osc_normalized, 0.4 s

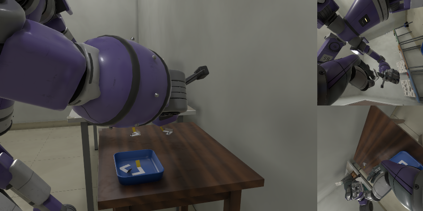R 393 -100 212, -5 97 25, 28 26 -92, 30, tips 15 24 124, 24 69 125, 6 69 125, -10 40 66. L 420 -16 226, 22 -97 -4, 86 21 -47, 0, tips 15 -39 124, 24 -53 126, 7 -52 125, -10 -43 56. Base. Camera 256 -712 331, 21 95 -23, 98 -22 0

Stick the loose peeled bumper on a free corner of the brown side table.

[0.007, 0.215, 0.093, 0.078, -0.007, -0.014, 0.37, 0.000, 0.000, 0.000, 0.000, 0.000, 0.000, 0.000, 0.000, 0.000, 0.000, 0.000, 0.000, -0.027, 0.048, 0.154, -0.017, -0.051, -0.084, 0.99, 0.000, 0.000, 0.000, 0.000, 0.000, 0.000, 0.000, 0.000, 0.000, 0.000, 0.000, 0.000, 0.000, 0.000, 0.000]
